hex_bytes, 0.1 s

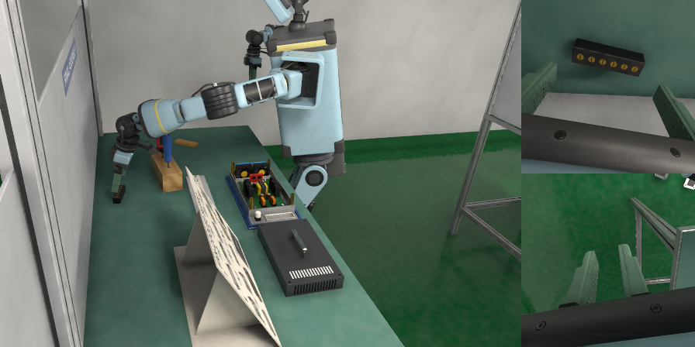R -6 624 2221, 0 100 -1, 38 -1 -93, 24. L -437 737 1310, -26 96 -2, 6 0 -100, 108. Base. Camera 806, 3 46 89, 100 -6 0

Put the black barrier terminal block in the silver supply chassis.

800800800800800800C7E8147F784E80080080004D800800800
